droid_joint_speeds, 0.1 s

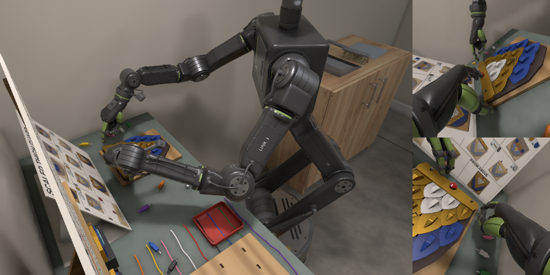R joints 57 1 -43 55 40 -63 -6, 640 15 48, 1 0 -100, 78 63 1, 0, tips 33 78 94, 28 110 121, 5 40 64, -10 37 59, -22 38 55. L joints 33 31 -14 81 72 -71 -47, 569 220 59, 15 -21 -97, -56 78 -26, 82, tips 15 2 125, 24 -95 126, 6 -96 126, -10 -40 66, -21 -39 59. Torso joints 407. Base. Camera 293 935 753, 0 -78 -63, -100 2 -2

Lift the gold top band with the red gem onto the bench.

[-0.05, -0.02, -0.01, -0.07, -0.02, 0.10, -0.03, 1.00, 0.000, 0.000, 0.000, 0.000, 0.000, 0.000, 0.000, 0.000, 0.000, 0.000, 0.000, 0.000, 0.000, 0.000, 0.000, -0.06, -0.01, 0.00, -0.02, 0.01, 0.05, -0.06, 0.32, 0.003, -0.038, 0.004, 0.000, 0.051, 0.011, 0.000, 0.052, 0.010, 0.000, 0.000, 0.000, 0.000, 0.000, 0.000, 0.000, 0.000, 0.000, 0.00]
